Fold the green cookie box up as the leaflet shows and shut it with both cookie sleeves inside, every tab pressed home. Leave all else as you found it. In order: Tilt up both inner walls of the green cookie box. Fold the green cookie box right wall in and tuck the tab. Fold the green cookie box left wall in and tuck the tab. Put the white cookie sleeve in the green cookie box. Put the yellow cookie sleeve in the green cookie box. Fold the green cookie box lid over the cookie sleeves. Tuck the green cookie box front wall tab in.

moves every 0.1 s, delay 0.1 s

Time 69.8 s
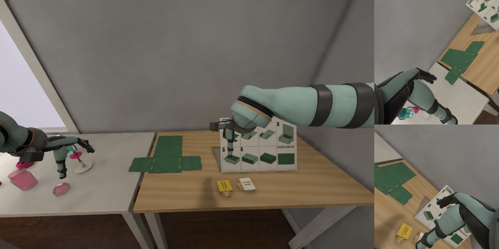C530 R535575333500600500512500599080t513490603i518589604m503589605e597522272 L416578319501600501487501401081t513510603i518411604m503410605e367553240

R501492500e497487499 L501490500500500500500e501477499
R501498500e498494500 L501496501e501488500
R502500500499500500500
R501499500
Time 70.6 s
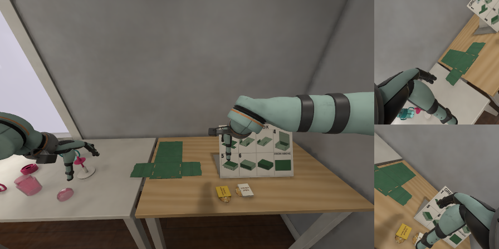C529 R536578336500600499512501599080t513490603i518589604m503589605e597524275 L417581322501600500487500401081t513510603i518411604m503410605e368552242

R493504496497500506500e500503502
R487508494495500511500e500505503
R481511491492501515500e501508504
R475513487489502520500e500509505
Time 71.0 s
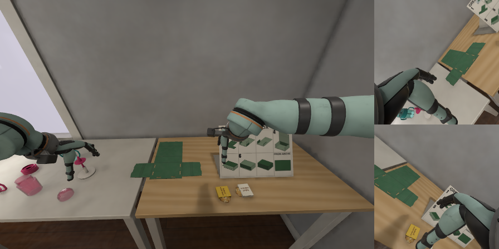C529 R529583333485598491512511599080t513490603i518589604m503589605e597526276 L417581322501600500487501401081t513510603i518411604m503410605e368552242

R469512485487504525500e501513506
R464510484484507529500e501515507
R460506483481510534500e501516507
R457499484478513538500e501518507
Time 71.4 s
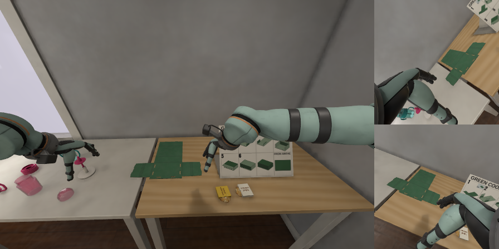C529 R515587328451584476512534593080t513490603i518589604m503590605e597530278 L417581322501600501487501401081t513510603i518411604m503410605e368552242

R457492488474517542500e503524508 L501498498
R460484496470522545500e502525508
R468477506466526547500e502526507
R479464516463530548500e505524504
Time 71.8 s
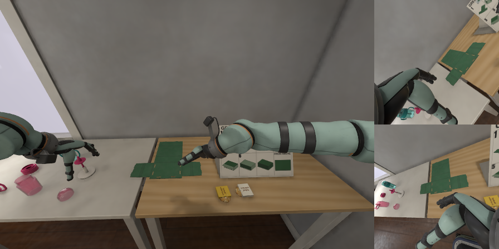C529 R495581324407525475501573568080t513490603i518589604m503590605e597538281 L417581322501600500487501401081t513510603i518411604m503410605e368552242

R493446524459532548500e508519500
R509437530455532550500e511517497
R523439535453531550500
R535449539450530551500
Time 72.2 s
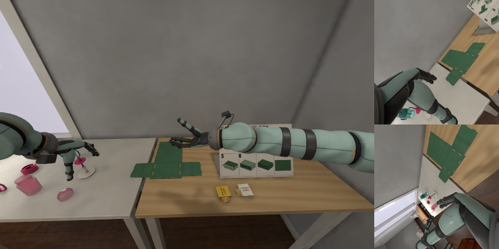C529 R493556338415455529460589521080t513490603i518589604m503590605e600545281 L417581322501600501487501401081t513510603i518411604m503410605e368552242

R544462539449528551500
R550476537449527550500e512515494
R553491530449526549500e511515494
R552504522450524548500
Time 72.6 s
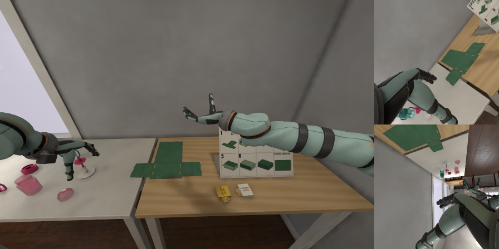C529 R515543357478462590409542495080t513490603i518589604m503590605e605549278 L417581322501600500487501401081t513510603i518411604m503410605e368552242

R548512513452523546500
R541519503453521543500e510510493
R534524495455520539500e507511495
R527538493456519532500e505514497
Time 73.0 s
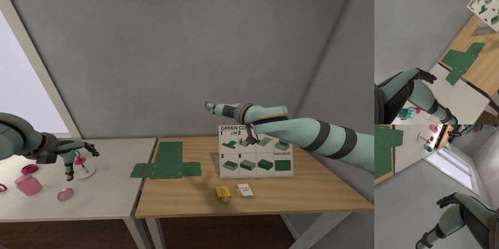C529 R535552362514532594404479521080t513490603i518589604m503590605e610554275 L416581322501600500487501401081t513510603i518411604m503410605e368552242

R526558493455520524500e501519500
R530570488455521516500e501521500
R531568480458519510500e503518497
R528559474462516507500e503515496
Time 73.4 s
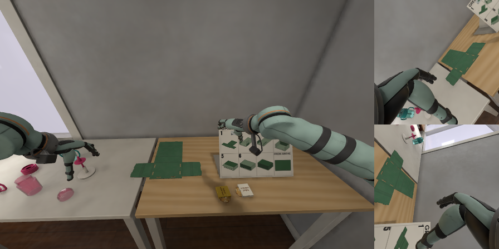C529 R547580356517586548426479564080t513490603i518589604m503590605e611561274 L417581322501600500487501401081t513510603i518411604m503410605e368552242

R523547472467514505500e502512497
R518537472471511503500e501511498
R514528475476508502500e501510498
R510519480482506502500e501507498
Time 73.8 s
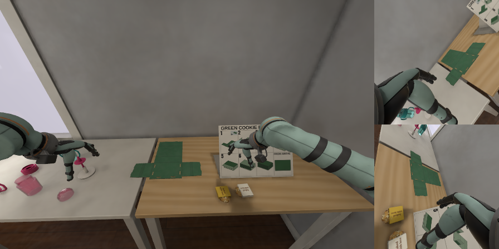C529 R556601343514599500440509580080t513490603i518589604m503590605e613568272 L416581322501600501487501401081t513510603i518411604m503410605e367552242

R507513485487505501500e500505499
R505507490492503500500e499503500
hold
hold
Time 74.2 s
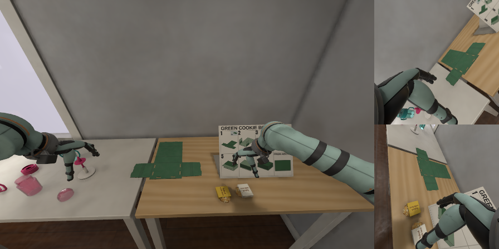C529 R559607337512598482445521581080t513490603i518589604m503590605e614570271 L417581322501600501487501401081t513510603i518411604m503410605e367552242

hold
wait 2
R501498498
R501497497
hold
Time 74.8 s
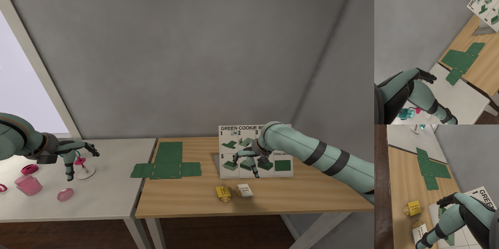C529 R559607337512598482445522581080t513490603i518589604m503590605e614570271 L417581322501600501487501401081t513510603i518411604m503410605e368552242

hold
hold
B503503500
B510511501
R499499501 B518521501
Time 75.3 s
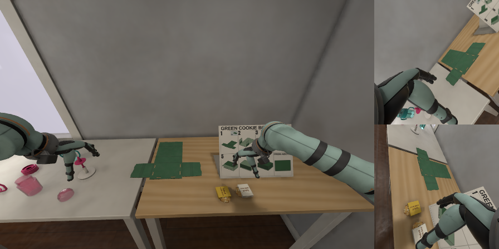C529 R559607337512598482445521581080t513490603i518589604m503590605e613570271 L416581322500600501487501401081t513510603i518411604m503410605e367552243

B526529502
B532537502
B537543502
B540546503
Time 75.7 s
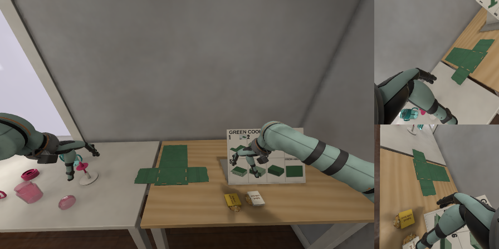C529 R558607338512598482445521581080t513490603i518589604m503590605e612570272 L416581323500600501487501401081t513510603i518411604m503410605e367552243

R500498498 B541547503
B540545503
B537542503
B532536502
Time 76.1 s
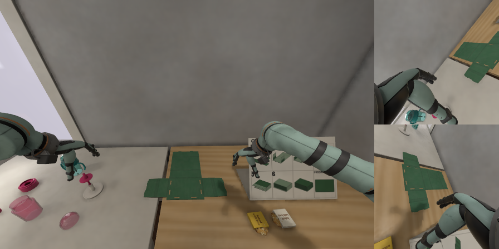C529 R559607337512598482445522581080t513490603i518589604m503590605e612570273 L417582322501600500487500401081t513510603i518411604m503410605e366552244

B526529501
B518520501
B509511501
hold
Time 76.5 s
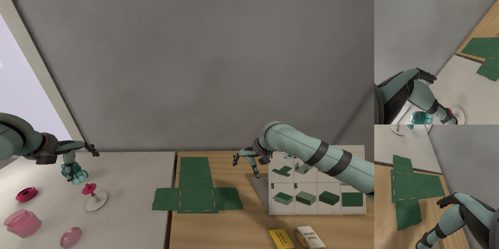C529 R560607336512598482445522581080t513490603i518589604m503590605e616570269 L417582321501600500487500401081t513510603i518411604m503410605e369552240

hold
hold
hold
hold
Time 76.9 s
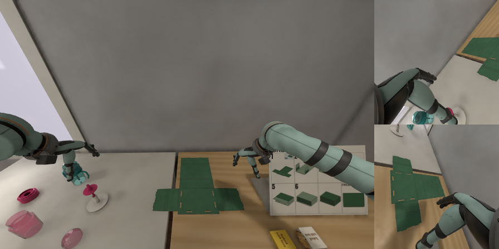C529 R559607337512598482445521581080t513490603i518589604m503590605e614570271 L417581322500600501487501401081t513510603i518411604m503410605e367552243

hold
hold
hold
hold
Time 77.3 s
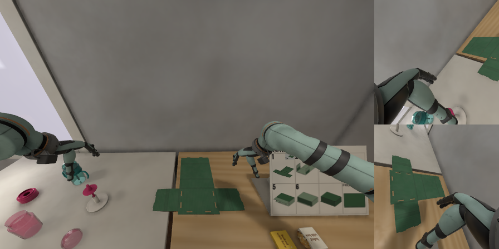C529 R559607337512598482445522581080t513490603i518589604m503590605e614570271 L417581322501600500487501401081t513510603i518411604m503410605e368552242

Le500505504
Le499513506
Le499516507
R500499499t500501500i500499500m500498500 L501500499t500499500i500501500m500502500e500517509
